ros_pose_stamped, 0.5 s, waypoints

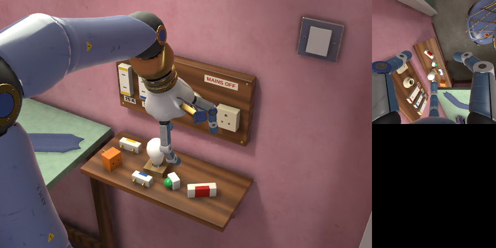R 419 -28 1117, 26 -16 -95, -53 80 -28, 93, tips 0 -58 147, 46 26 147, -46 26 147. Camera -210 -335 1672, 72 35 -60, 43 -90 0
pose: {position: {x: 0.4192, y: -0.0279, z: 1.1174}, orientation: {x: -0.295, y: 0.943, z: -0.117, w: 0.103}}
gripper: {position: 0.0927}
thumb: {thumb_x: 0.0000, thumb_y: -0.0578, thumb_z: 0.1470}
index: {index_x: 0.0456, index_y: 0.0262, index_z: 0.1470}
middle: {middle_x: -0.0456, middle_y: 0.0263, middle_z: 0.1470}

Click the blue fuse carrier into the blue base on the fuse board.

pose: {position: {x: 0.5010, y: 0.1046, z: 0.9799}, orientation: {x: -0.531, y: 0.798, z: -0.209, w: 0.195}}
gripper: {position: 0.0858}
thumb: {thumb_x: 0.0000, thumb_y: -0.0500, thumb_z: 0.1470}
index: {index_x: 0.0437, index_y: 0.0248, index_z: 0.1470}
middle: {middle_x: -0.0437, middle_y: 0.0249, middle_z: 0.1470}
